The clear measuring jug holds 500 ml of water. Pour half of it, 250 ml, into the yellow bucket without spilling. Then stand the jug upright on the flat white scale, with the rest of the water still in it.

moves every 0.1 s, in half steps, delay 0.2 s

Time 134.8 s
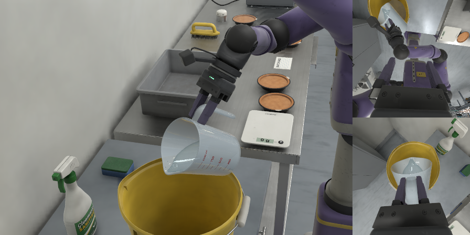C533 R505627446447578466446499584022e557608508 L522564473500600500529500596068e541543428

hold
hold
hold
hold
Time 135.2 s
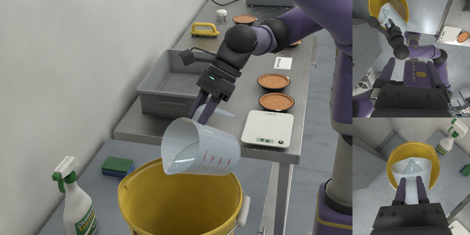C533 R505627446447578467446499584022e557608508 L522564473500600500529500596068e541543428

hold
hold
hold
hold
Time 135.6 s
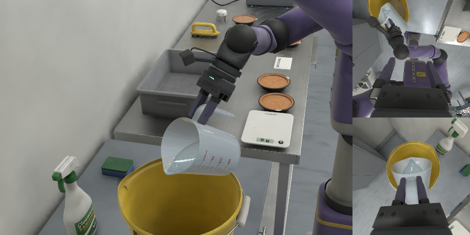C533 R505627446447578466446499584022e557608508 L522564473500600500529500596068e541543428

hold
hold
hold
hold
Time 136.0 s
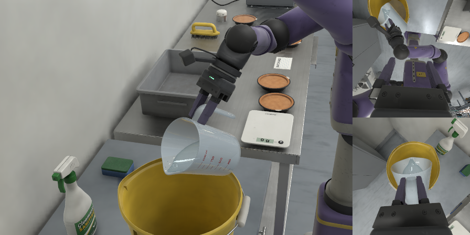C533 R505627446447578466446499584022e557608508 L522564473500600500529500596068e541543428

hold
hold
hold
hold
